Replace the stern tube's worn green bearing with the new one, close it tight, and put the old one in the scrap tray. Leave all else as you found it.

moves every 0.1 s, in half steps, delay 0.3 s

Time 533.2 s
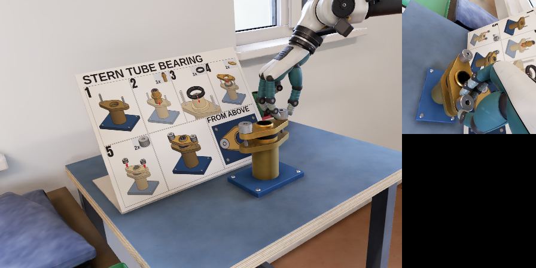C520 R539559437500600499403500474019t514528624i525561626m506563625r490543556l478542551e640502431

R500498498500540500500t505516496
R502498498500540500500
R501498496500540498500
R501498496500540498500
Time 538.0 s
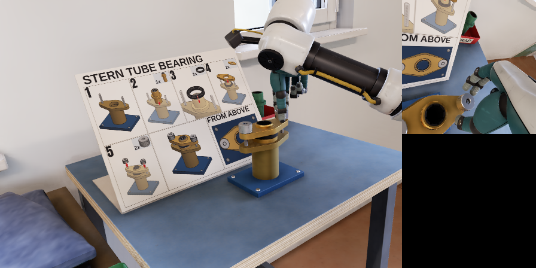C520 R539559437499600500520500598041t514519625i524575626m506575625r490540566l479539559e599543377

R500496498500462500500
R498496498500462500500
R499498496500460500500
R501498496500462502500
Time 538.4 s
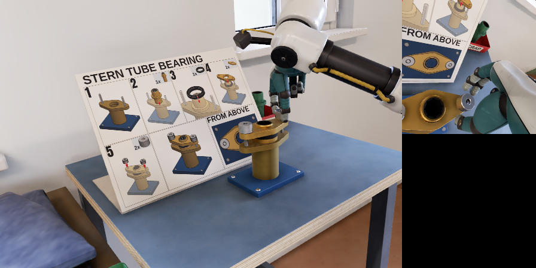C520 R539559437500600500498500600041t514519625i524574626m506575625r490540566l479539559e605544379

R500498498500462502500
R500496498500460500500
R500496498500460500500
R498496498500462500500
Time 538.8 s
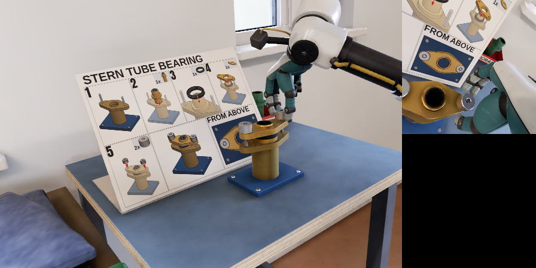C520 R539559437500600499470500595041t514519625i524574626m506575625r490540566l479539559e613544383

R498498498500462500500
R498496498500460502500
R500496498500460502500
R500496498500462500500
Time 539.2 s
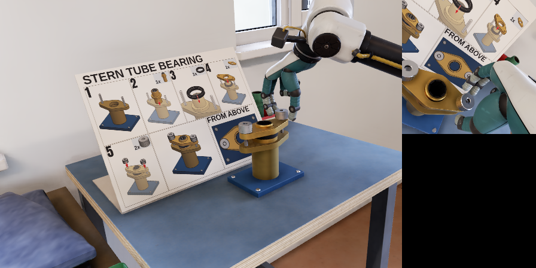C520 R539559437500600499444501583041t514519625i524574626m506575625r490540566l479539559e623541391

R498498498500462500500
R496498499500462500500
R498498498498462500500
R498496498498462502500
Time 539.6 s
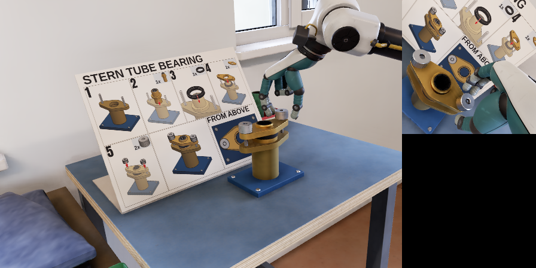C520 R540559437500600500423500564041t514519625i524574626m506575625r490540566l479539559e633533403

R498496498500460502500
R498498498500460500500
R498500498500462500500
R496498499500462500500
